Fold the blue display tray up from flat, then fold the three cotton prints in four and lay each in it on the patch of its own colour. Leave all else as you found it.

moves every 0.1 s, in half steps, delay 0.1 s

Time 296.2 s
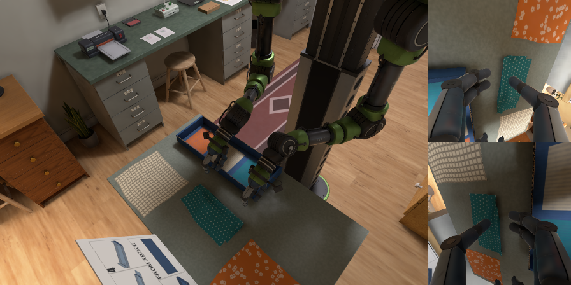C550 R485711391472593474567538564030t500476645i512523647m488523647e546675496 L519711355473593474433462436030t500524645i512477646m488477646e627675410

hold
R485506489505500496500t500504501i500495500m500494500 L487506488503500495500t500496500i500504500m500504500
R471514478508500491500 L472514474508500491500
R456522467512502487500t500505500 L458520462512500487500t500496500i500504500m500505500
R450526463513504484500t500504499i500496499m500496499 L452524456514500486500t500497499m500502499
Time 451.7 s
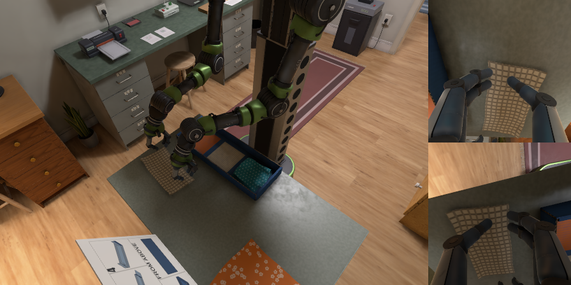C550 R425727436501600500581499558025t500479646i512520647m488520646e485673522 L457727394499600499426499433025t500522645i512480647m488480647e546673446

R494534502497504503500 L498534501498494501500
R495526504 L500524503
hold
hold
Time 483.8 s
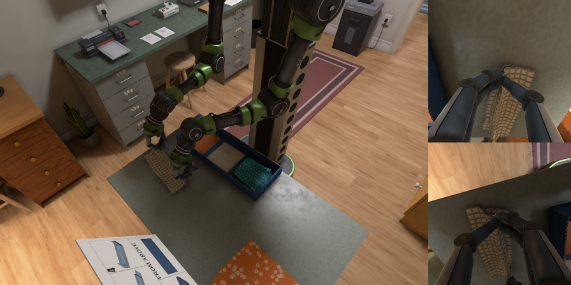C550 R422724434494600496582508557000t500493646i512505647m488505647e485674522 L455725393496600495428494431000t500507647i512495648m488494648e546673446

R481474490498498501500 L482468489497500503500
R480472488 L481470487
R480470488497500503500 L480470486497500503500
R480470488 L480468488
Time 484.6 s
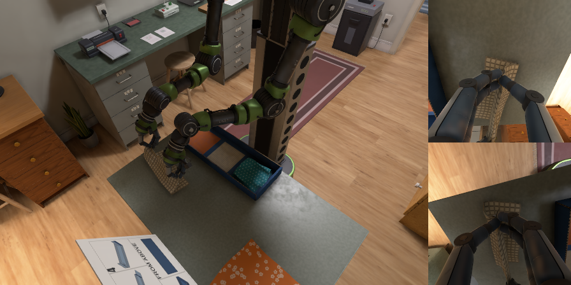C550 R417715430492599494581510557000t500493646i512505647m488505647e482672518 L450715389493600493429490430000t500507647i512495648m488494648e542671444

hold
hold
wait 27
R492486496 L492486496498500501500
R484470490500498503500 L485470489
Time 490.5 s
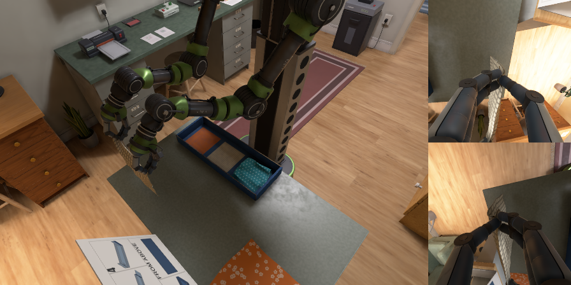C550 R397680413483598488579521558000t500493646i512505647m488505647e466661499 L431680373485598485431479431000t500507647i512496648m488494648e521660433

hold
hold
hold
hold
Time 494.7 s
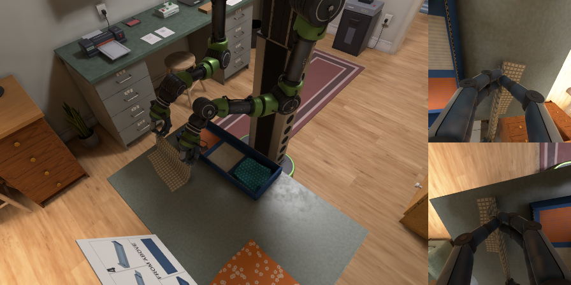C550 R431710441485598489579519559000t500493646i512505647m488505647e495676535 L465710401487598487431481430000t500507647i512496648m488494648e562676453

R529534531 L529534531
R519526523502500499500 L522526523
hold
hold
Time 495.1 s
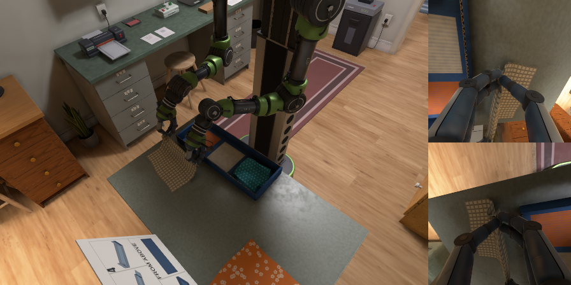C550 R435715445485598489579518559000t500493646i512505647m488505647e497676540 L469715405488598488431482430000t500507647i512496648m488494648e566676455

hold
hold
hold
hold
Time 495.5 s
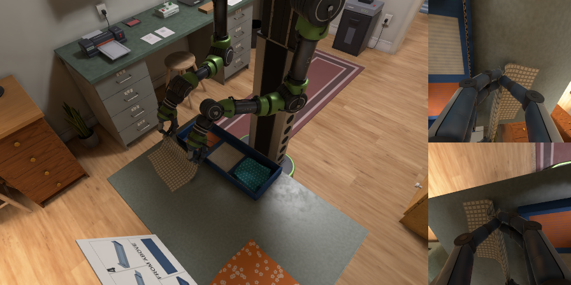C550 R436715445486598490579518559000t500493646i512505647m488505647e497676540 L470715405488598488431483430000t500507647i512496648m488494648e566676455

hold
hold
hold
R498502504
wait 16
R490504498502502496500 L489504499502500496500
R482506494503502495500 L479508491503500495500
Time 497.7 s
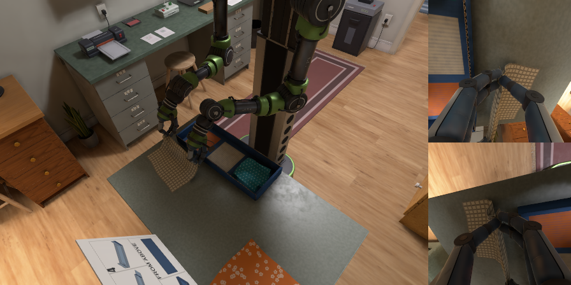C550 R436715445486598490579517559000t500493646i512505647m488505647e497676540 L469715405488599488431483430000t500507647i512496648m488494648e566676455

R475510489505504490500 L470510486505502493500
R472512489505504490500 L469512482506502492500
R472510489506504492500 L467510483506502492500
R474510488506504492500 L469510485508502494500
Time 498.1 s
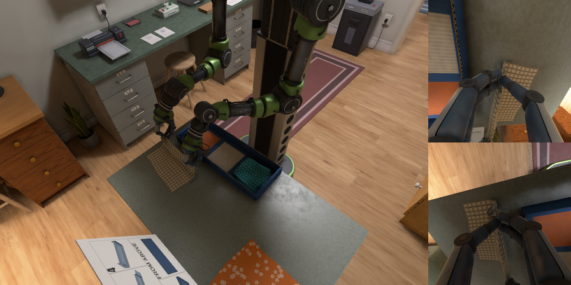C550 R432717443490599493581512557000t500493646i512505647m488505647e494676534 L465717402492599491430488430000t500507647i512496648m488494648e559676452

R474510488508504491500 L469510485508502494500
R474510488507504489500 L470510483508502494500
R474514488507504489500 L470514483508502491500
R474518488508504488500 L470516483509502489500
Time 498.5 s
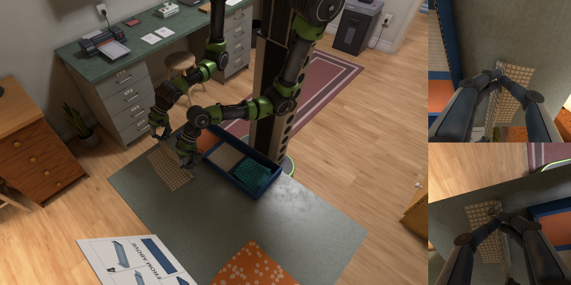C550 R428718441496600497583505556000t500493646i512505647m488505647e489675528 L460718399496600496428494430000t500507647i512496648m488494648e552674449

R476520487508504488500 L470518483511500488500
R476520487510504487500 L470518483511500488500
R476518487510502487500 L472518482511500488500
R476518487508502485500 L473518484511500488500
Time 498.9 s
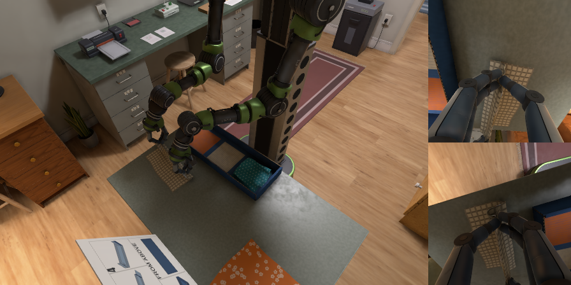C550 R424721438503600502584497554000t500493646i512505647m488505647e484673521 L456721396502600501428503430000t500507647i512496648m488494648e543672445

R477520488508502485500 L473520484511500488500
R477522488508502485500 L474522485511500488500
R477524488510502487500 L474524485511500488500
R478526490508502488500 L476526487512500490500
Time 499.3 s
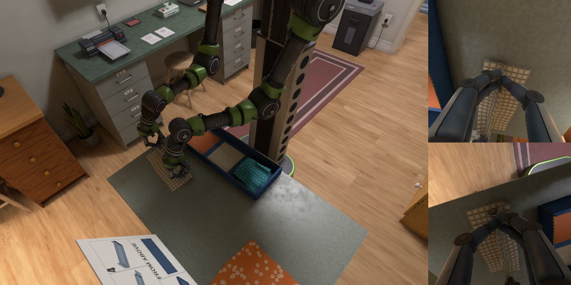C550 R421724436511599507584487553000t500493646i512505647m488505647e478671515 L452724394509599508429512431000t500507647i512496648m488494648e535668441

R480528488508502488500 L477526485511500488500
R481528490507502486500 L478528487511500488500
R478528490508502485500 L478528487511500488500
R479526491507500486500 L480526488512500490500
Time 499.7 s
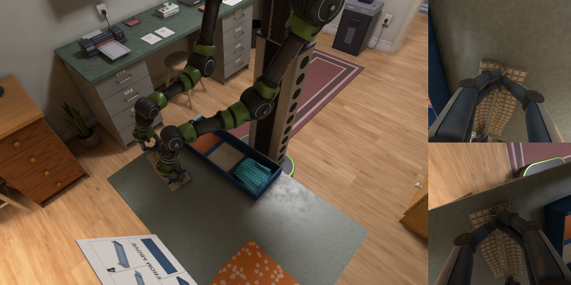C550 R418729434518598511583478551000t500493646i512505647m488505647e473667509 L448729391516598514430521432000t500507647i512495648m488494648e527664436

R485518495505500490500 L485518492
hold
R498504501502500499500 L497504500
hold
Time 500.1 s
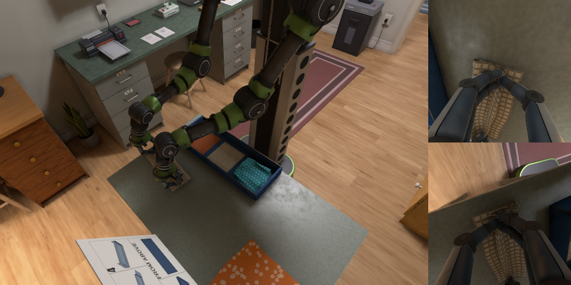C550 R416731433523596513582474551000t500493646i512505647m488505647e469665506 L446731390519597518430526433000t500507646i512495648m488494648e522661433

hold
hold
R506492508498500504500 L506492508497500503500
R514480514494500508500 L516480515492500506500
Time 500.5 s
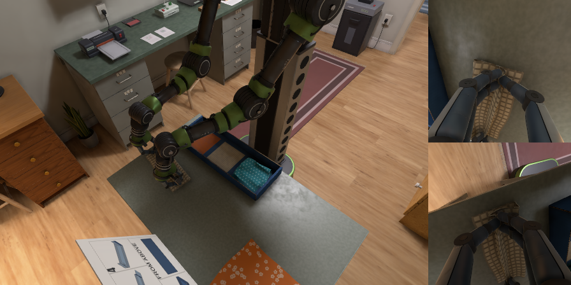C550 R416731433522597514582474551000t500493646i512505647m488505647e470665506 L446731390518597518430525433000t500507646i512495648m488494648e523661433

R521472519493500511500 L524472522491500508500
R525468523492498512500 L526466525489500509500
R525468523492498512500 L526466525489500509500
R524470522492498512500 L526470525489500509500
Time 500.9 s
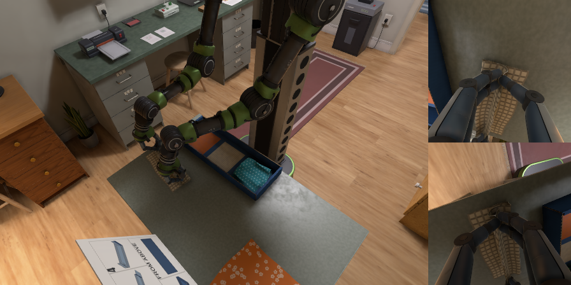C550 R420725436515598510583482552000t500493646i512505647m488505647e476669512 L450725393513598512429518432000t500507646i512496648m488494648e531666438

R525476523493500511500 L528476526489500509500
R529482528495500510500 L530484527491500508500
R534488531495500510500 L533488530494500508500
R536490533494500508500 L536490530494500508500
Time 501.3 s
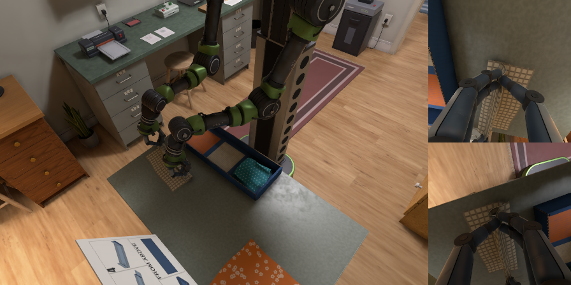C550 R424722439509599506584489553000t500493646i512505647m488505647e482672519 L455722396508599507429511431000t500507646i512496648m488494648e539670443

R536492533494500508500 L536490533492500506500
R532494528495500507500 L532492531494500505500
R517502517498500501500 L514500517498500501500
R497510503502500496500 L497510500505500496500
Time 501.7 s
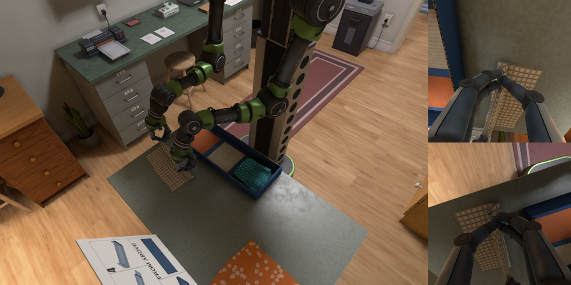C550 R430721443505600503585494553000t500493646i512505647m488505647e487674525 L460721401505600504428506431000t500507646i512496648m488494648e546673447

R482516491505500490500 L482518489508500491500
R474520485508500488500 L476520484509500489500
R474520482508500488500 L473520484509500489500
R477520485508502488500 L476518484509500489500
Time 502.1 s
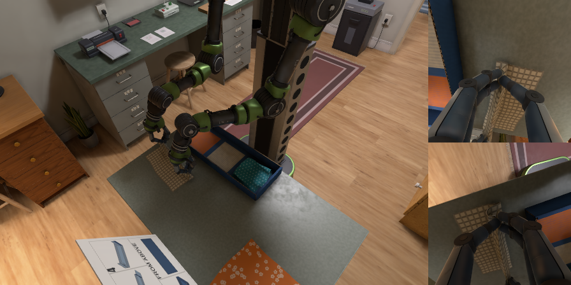C550 R427723441511599507584487552000t500493646i512505647m488505647e483673520 L457723398509599509429513431000t500507646i512496648m488494648e540671444

R478520487507502489500 L477520485509500489500
R480522488507502489500 L477522485508500491500
R480524488507500489500 L478526487509500492500
R478526490507500489500 L480526486509500492500
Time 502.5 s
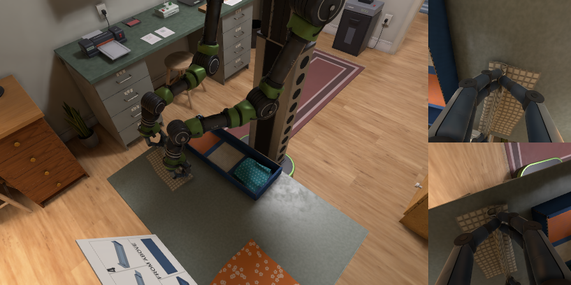C550 R424727439517598511584480551000t500493646i512505647m488505647e478671515 L454727396515598514430520432000t500507646i512496648m488494648e533668440

R477526488507500489500 L481528487509500489500
R481526490507500489500 L480526488508500491500
R486520493
L492510496503498497500
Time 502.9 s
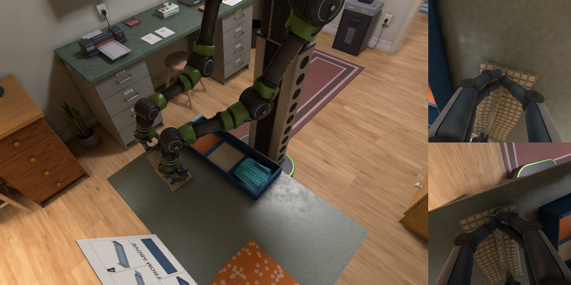C550 R420730436523596514582473550000t500493646i512505647m488505647e473668509 L451730393520596518431527433000t500507646i512496648m488494648e527664436

hold
hold
L500502503
hold
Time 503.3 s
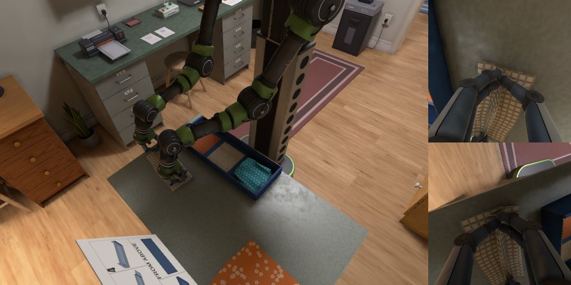C550 R420731436523596514582473550000t500493646i512505647m488505647e472667509 L451731393520596519431528433000t500507646i512496648m488494648e526663436

Rt500506497i500495497m500496498 L500502503498500501500t500492496i500506496m500506497
R498500504497500503500t500494499i500507499m500508500 L500502503497502503500t500505499i500493499m500494499
R498500504495500504500t500481500i500520500m500520500 L500500503495502504500t500519499i500480499m500481499
R500500503495500507500t500477500i500523500m500523500 L500500503494502505500t500523499i500479499m500478499
R500500503495500507500i500519500m500518500 L500500503494500505500t500519500i500479499m500481500
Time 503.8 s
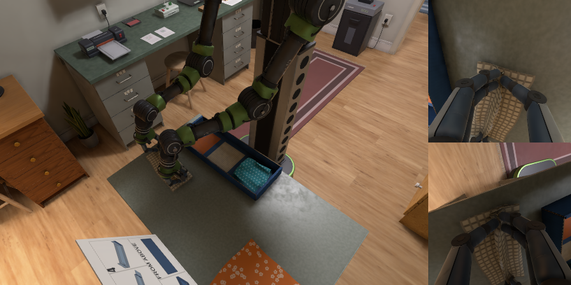C550 R420731436522597513583474550017t500482645i512516647m488516647e473668510 L450731393519597517430526433016t500517646i512485647m488485647e527664436

R500500503495500507500t500491500 L500500503494500505500i500488500
R501500504494500508500 L497500503494500508500i500494500
R501500504492500512500 L498500504489502512500t500501500
R501498504490500516500 L501500504486502514500
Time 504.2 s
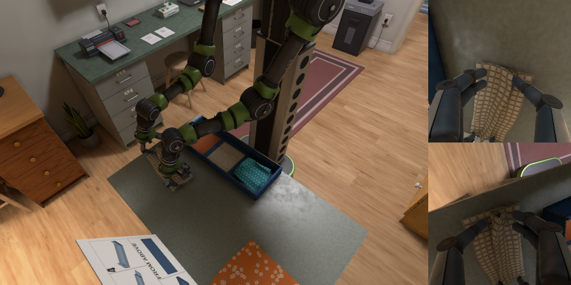C550 R420730436518598511584479551043t500469645i512529646m488529646e476669512 L450730393515598514429521432044t500531646i512470647m488471647e530666438

R501498504489500518500 L502498506485502516500
R503498503487500519500 L502496506485502516500
R503498503487500519500 L501498504485502516500
R503500503487500519500 L503500503485502516500
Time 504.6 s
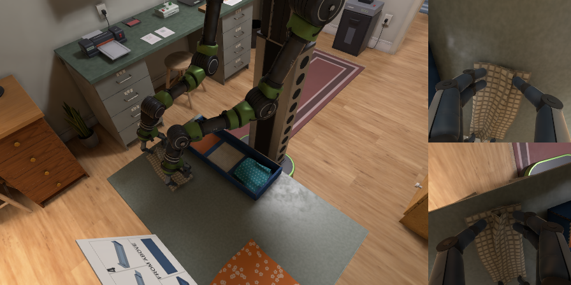C550 R420730436508600504585491552044t500469646i512530646m488530646e480672517 L451730393507600506427509432044t500531646i512470647m488470647e536669441

R502500506488500520500 L501500504485502516500
R502500506488500520500 L501498504485502516500
R502498506488500520500 L502498506485502516500
R501498504490500516500 L501498504486502514500
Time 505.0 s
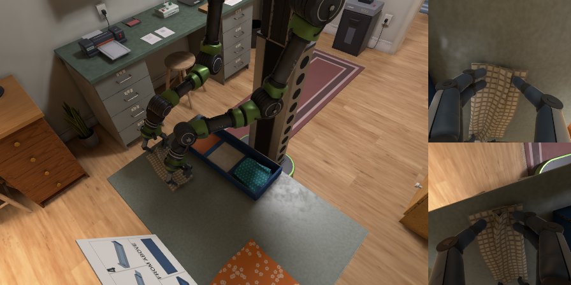C550 R420730436497600498585504552044t500469646i512530646m488530646e485674522 L451730393498600498426497432044t500531646i512470647m488470647e542672445

hold
R500502503
hold
hold
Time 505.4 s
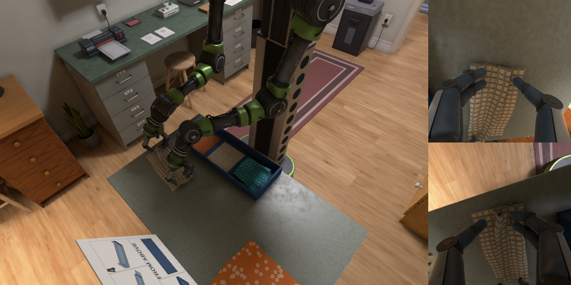C550 R421729436491599495585510551044t500469646i512530646m488530646e486674524 L451729393492599493426489433044t500531646i512470647m488470647e545672446

hold
R501502504498496501500 L504502507502500499500t500496500i500504500m500504500
R502504506497492503500 L508502512503498497500t500492500i500507500m500507500
R502506506495490504500 L510502515505498493500t500492498i500506499m500506499
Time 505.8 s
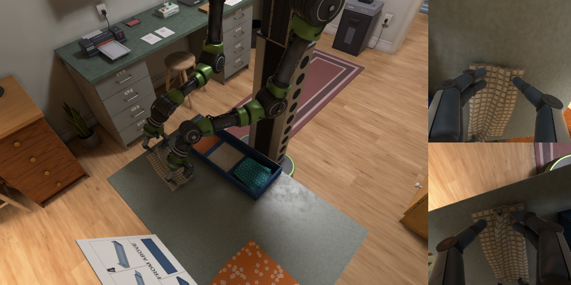C550 R421729436491599494585511552044t500469646i512530646m488530646e487674524 L451729393493599493426490433041t500529646i512471647m488472647e545673446

R502506506495490504500 L509502516505498493500t500497500i500502500m500503500
R502508506495490504500 L507504515505500493500t500496500i500504500m500505500
R502508506497490505500 L509504513506500495500t500497501
R502508506497490505500 L506508510i500504500
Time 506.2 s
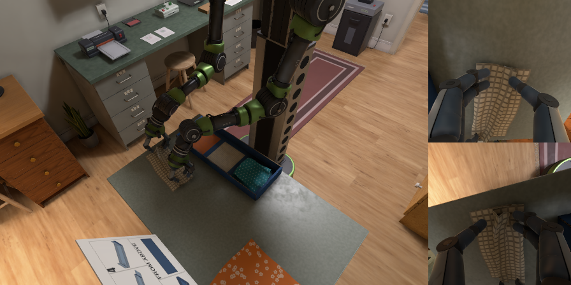C550 R421730437489599491581514556044t500469646i512530646m488530646e488675527 L453730395496600496427494432028t500523645i512477646m488478646e545673446

R502506506497490505500 L505512509t500492497i500506498m500506498
L502512506t500482492i500514495m500514495
Lt500501501i500501501m500500501
Lt500507503
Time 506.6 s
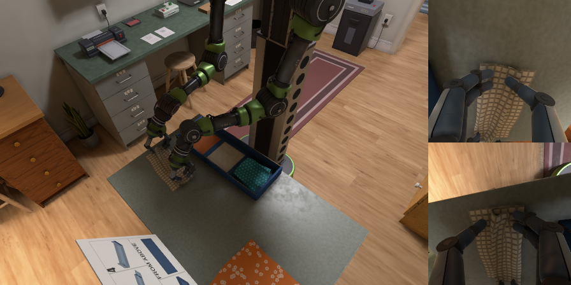C550 R422731437486599490578517560044t500469646i512530646m488530646e489675528 L453731396497600497427496432006t500510641i512486644m488487644e545673446

Lm500493503
Li500497501
hold
R500502503
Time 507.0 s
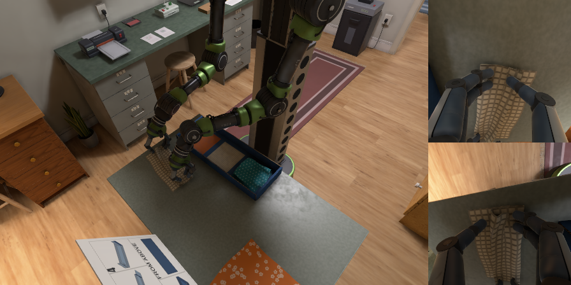C550 R422731437486598489578517560044t500469646i512530646m488530646e489675528 L453731396497600497427496432023t500521645i512481647m488481647e545673446

hold
L498506504
L498510504500500497500
hold
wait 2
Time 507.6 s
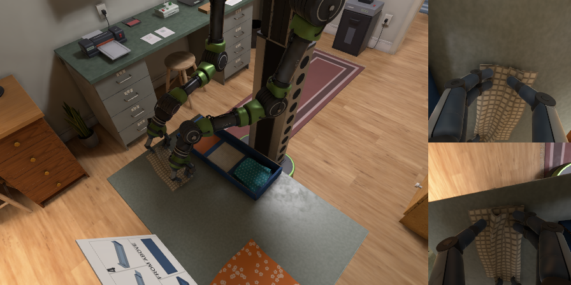C550 R422731437486598489578517560044t500469646i512530646m488530646e489675528 L453732396498600498427497432023t500521645i512481647m488481647e544672446

hold
L500504503
hold
L498506501
hold
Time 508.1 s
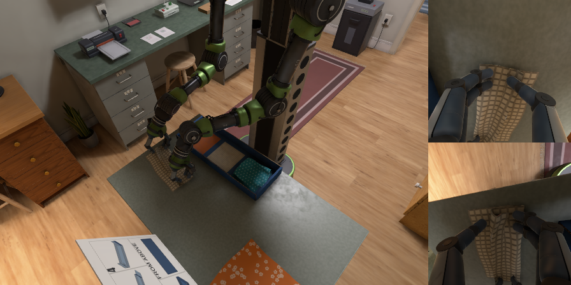C550 R422731437486598489578517560044t500469646i512530646m488530646e489675528 L453732396498600497427497432023t500521645i512481647m488481647e544672446

hold
hold
R492502499
R486504493
R480504488
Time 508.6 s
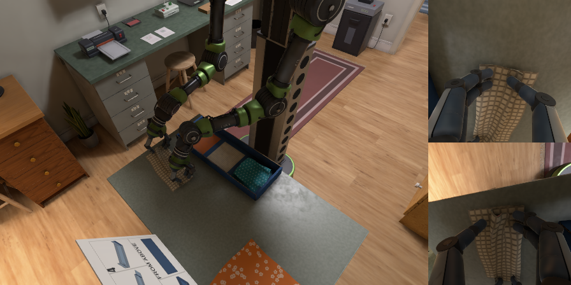C550 R421731436486598489578517560044t500469646i512530646m488530646e489675528 L453733396498600497427497432023t500521645i512481647m488481647e544672446

R478504487
R478502487
R480500488
R481502487
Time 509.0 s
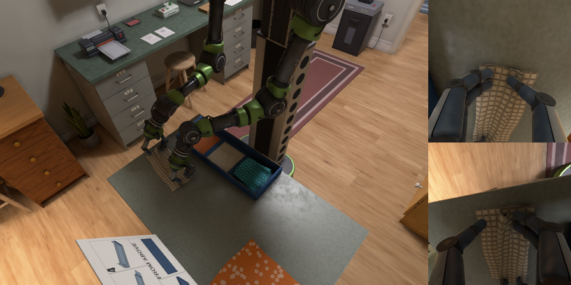C550 R418731434486598489578517560044t500469646i512530646m488530646e486674524 L453733396498600498427497432023t500521645i512481647m488481647e544672446

R481502487
R478502487 Li500500499
R480502488
R480502488 Li500499500
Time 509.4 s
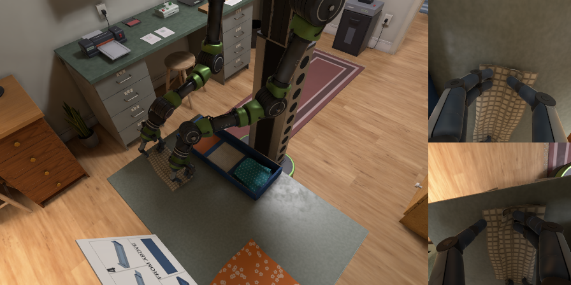C550 R415731431486599489578517560044t500469646i512530646m488530646e484673521 L453733396498600498427497432023t500521645i512481646m488481647e544672446

R480500488
R480502488 Lm500499500
R478502487
R480500486
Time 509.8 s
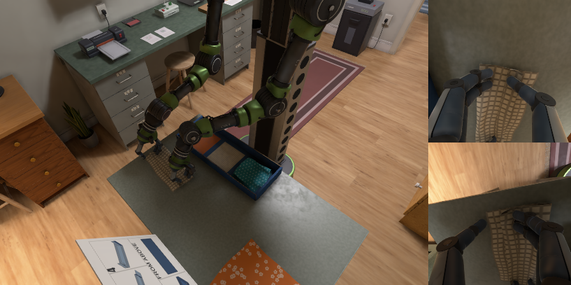C550 R411731429486598489578517560044t500469646i512530646m488530646e481672518 L453733396498600497427497432023t500521645i512480646m488481647e544672446

R481502487
R481500487
R480502488
R480502488
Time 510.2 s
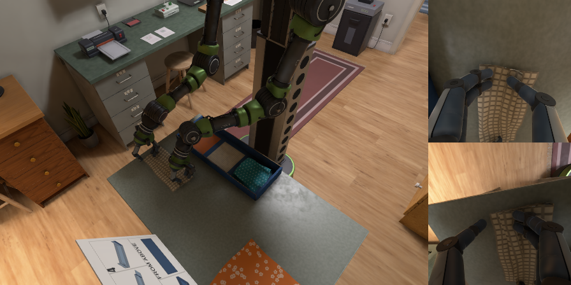C550 R408731426486599489578517560044t500469646i512530646m488530646e479671515 L453733396498600497427497432023t500521645i512480646m488481647e544672446

R480502488
R485500492 Li500500501
hold
hold
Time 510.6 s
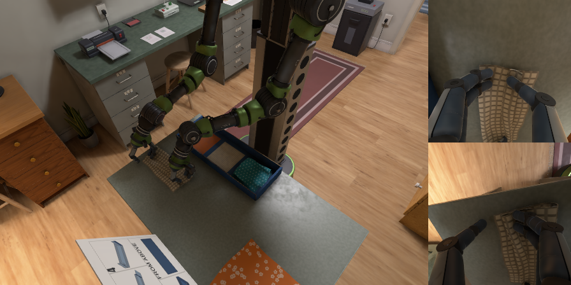C550 R406731424486599489578517560044t500469646i512530646m488530646e477670513 L453733396498600498427497432023t500521645i512480647m488481647e544672446

hold
hold
hold
L500504503
L500506503
Li500499500
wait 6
L500506503
hold
hold
hold
hold
hold
Lt500517500
hold
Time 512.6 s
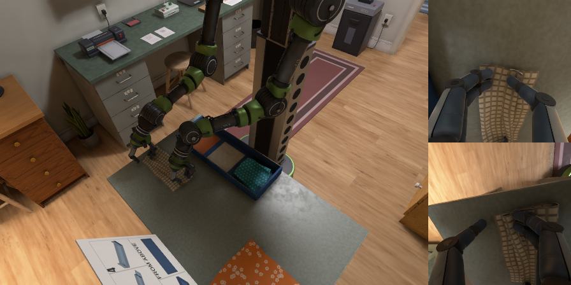C550 R406731424486598489578517560044t500469646i512530646m488530646e477670513 L453733396498600498427497432023t500521645i512481646m488481647e544672446

hold
Lt500505500
Li500498501
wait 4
Lt500521500
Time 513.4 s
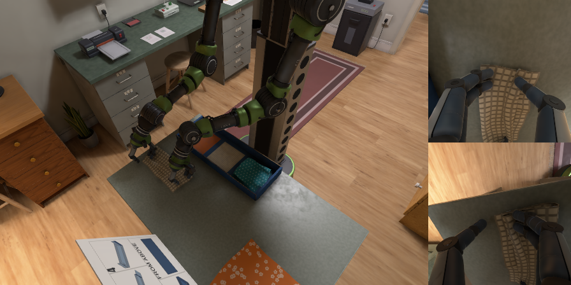C550 R406731424486598489578517560044t500469646i512530646m488530646e477670513 L453733396498600498427497432036t500534645i512481646m488481646e544672446

Lt500523500
hold
hold
hold
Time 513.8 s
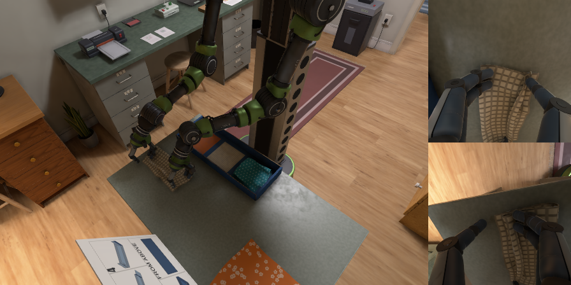C550 R406731424486598489578517560044t500469646i512530646m488530646e477670513 L453733396498600498427497432058t500556645i512481646m488481646e544672446

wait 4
Lt500504503
hold
Lt500506502
Lt500510499
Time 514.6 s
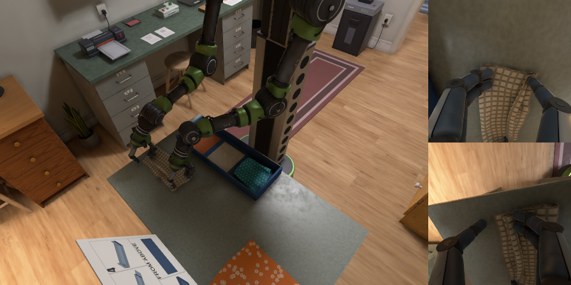C550 R406731424486598489578517560044t500469646i512530646m488530646e477670513 L453733396498600498427497432063t500561648i512481646m488481646e544672446

Lt500512498
Lt500510498
Lm500499500
hold
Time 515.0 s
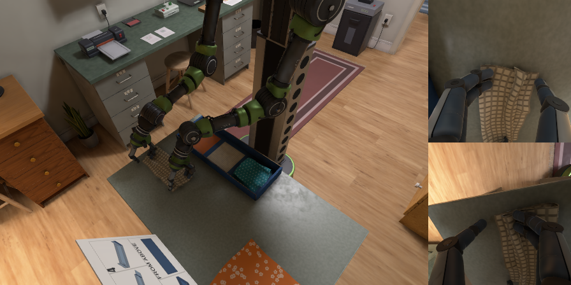C550 R406731424486598489578517560044t500469646i512530646m488530646e477670513 L453733396498600498427497432076t500574646i512481646m488481646e544672446

hold
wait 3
R504494507t500505500i500495500m500495500 L498498504t500492499i500496500m500496500
R508486509 L498492504t500488499
R510480512t500505500 L498484504t500489499
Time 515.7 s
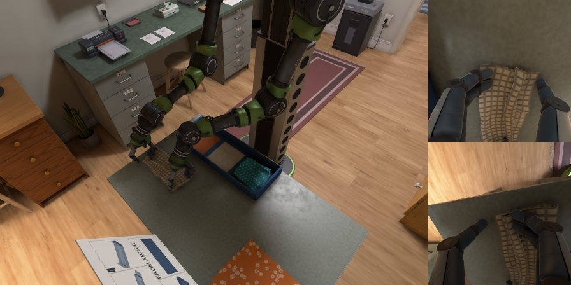C550 R406730425486598489578517560037t500472646i512527646m488527646e477670514 L453732396498600498427497432072t500568646i512479646m488478646e544672446

R513478512502498499500t500501500i500499500m500499500 L500480506t500489499
R518484511503498497500t500508498i500494499m500494499 L498480507t500487500
R522492507505496496500t500502500i500498500m500498500 L492486509t500487500
R525500502505494493500t500507498i500495499m500495499 L486492512t500487500
